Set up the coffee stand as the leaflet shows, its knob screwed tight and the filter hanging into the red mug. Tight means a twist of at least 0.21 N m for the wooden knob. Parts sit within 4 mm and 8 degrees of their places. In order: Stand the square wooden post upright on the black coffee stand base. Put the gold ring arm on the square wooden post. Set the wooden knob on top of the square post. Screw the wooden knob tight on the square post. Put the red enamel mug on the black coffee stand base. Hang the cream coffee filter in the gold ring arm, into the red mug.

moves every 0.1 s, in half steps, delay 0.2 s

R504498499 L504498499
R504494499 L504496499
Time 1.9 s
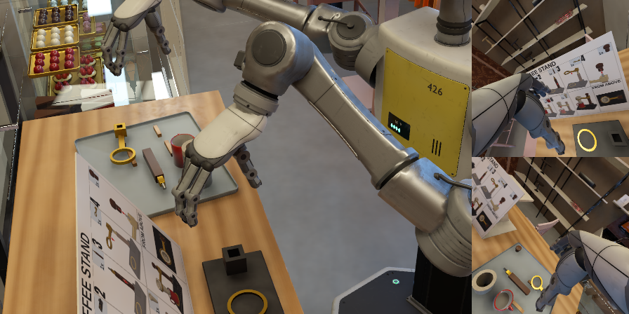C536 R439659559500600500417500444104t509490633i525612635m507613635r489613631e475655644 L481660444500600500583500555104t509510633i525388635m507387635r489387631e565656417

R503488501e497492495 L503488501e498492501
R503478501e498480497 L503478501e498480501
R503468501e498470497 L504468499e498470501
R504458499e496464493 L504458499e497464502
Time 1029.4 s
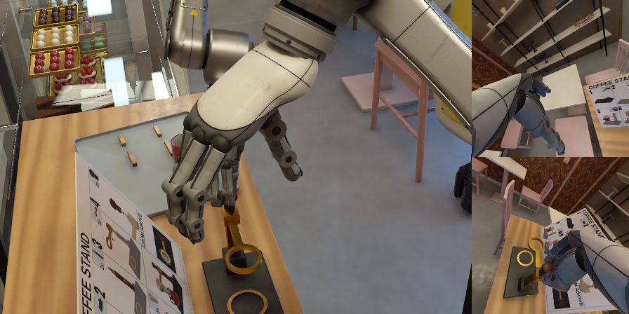C536 R483680471500600500473500404023t515530634i526569635m506570635r489544563e485583568 L491603375500600500583500556104t509510633i525388635m507387635r489387631e575600347

hold
Rt500500499i500502499m500501499
Rt500499500i500502500m500501500
Rt499496500i500505500m500505500
Ri500503500m500504500
Ri500502500m500504500r500500501
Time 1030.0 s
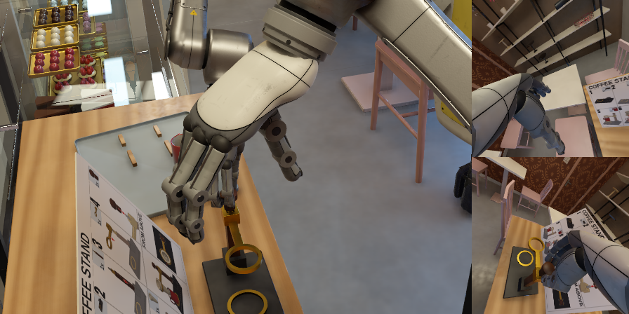C536 R483680471500600500473500404029t515528634i525573635m506572635r489543565e485583568 L491603374500600500583500556104t509510633i525388635m507387635r489387631e575600347

Ri500501500r500500503
Ri500502501r500500504
Rr500500504
Rr500500503
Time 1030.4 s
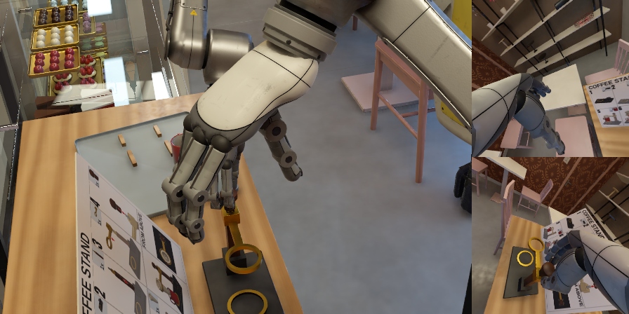C536 R483680471500600500473500404035t514525634i525575635m506576635r489543568e485583568 L491603374500600500583500556104t509510633i525388635m507387635r489387631e575600347

hold
Rt501503500i500496500m500497500
Rt501505500i500494500m500496500
Ri500494500m500496500
Rt501504500i500495500m500496500
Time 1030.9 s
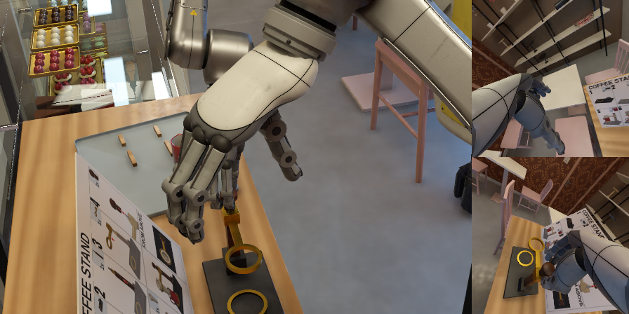C536 R483680471500600500473500404032t515526634i526574636m506575635r489543571e485583568 L491603374500600500583500556104t509510633i525388635m507387635r489387631e575600347

Rt500499500i500499500m501500500
Rt500506499i500497499m500498499
Rt501515496i499493498m500494498r500501497
Rt501517495i499492497r500500497
Rt501515496r500500497
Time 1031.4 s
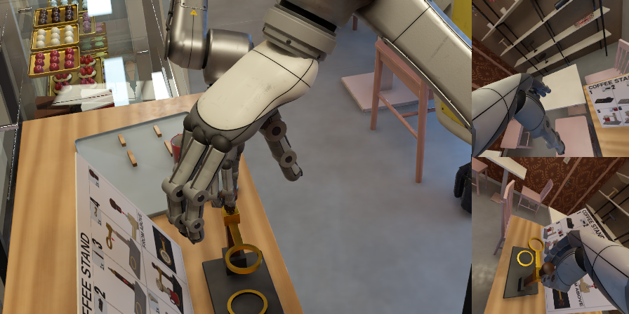C536 R483680471500600500473500404026t515529634i526570636m507571635r489543571e485583568 L491603375500600500583500556104t509510633i525388635m507387635r489387631e575600347

Rt501516496i499491498m500493498r500500497
Rt501515496r500500497
Rt501515496r500500497
Rt501514496i498492498m500494498r500501497
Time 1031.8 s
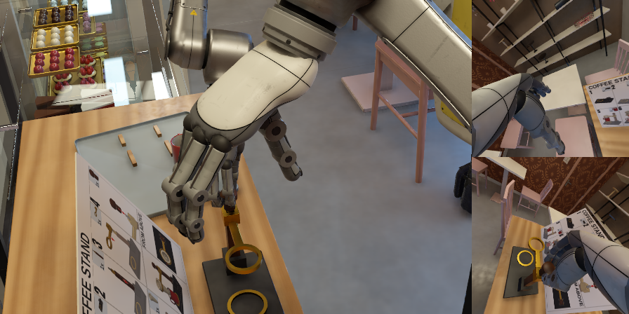C536 R483680471500600500473500404022t515531634i526569635m507570635r489543566e485583568 L491603375500600500583500556104t509510633i525388635m507387635r489387631e575600347

Rt500507498i499496499m500497499r500500499
Rt500501500i501500500m499500500r500500502
Rt500499500i500501500m500501500
Ri500501500m500501500
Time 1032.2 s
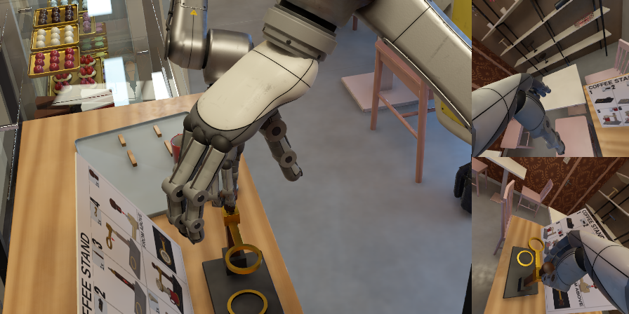C536 R483680471500600500473500404023t515530634i526569636m507570635r489544564e485583568 L491603374500600500583500556104t509510633i525388635m507387635r489387631e575600347

Ri500501500m501501500
Rt500499500i500502500m500502500
Rt499496500i500505500m500506500
Rt499494500i500506500r500500502
Rt499496500r500500504
Rt500499500i499502500m500501500r500500504
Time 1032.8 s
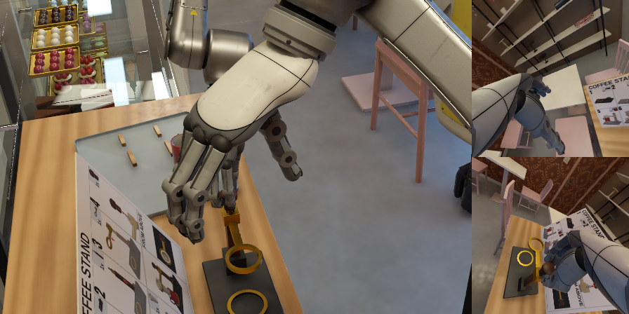C536 R483680471500600500473500404031t515527634i526573636m507575635r489544566e485583568 L491603374500600500583500556104t509510633i525388635m507387635r489387631e575600347

Rr500500503
hold
Rr500500501
hold
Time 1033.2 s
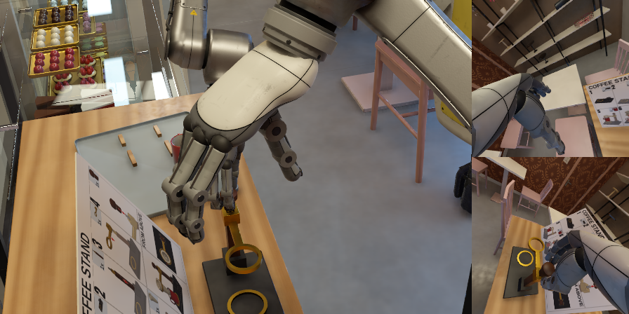C536 R483680471500600500473500404036t514525634i525576636m507577635r489543571e485583568 L491603375500600500583500556104t509510633i525388635m507387635r489387631e575600347

Rt501503500i500495499m500497500
Rt501505500i500494499m500496500
Ri500494500m500496500
Rt501504500i500496500m500496500
Rt501504500m500496500
Rt500504499m500499499
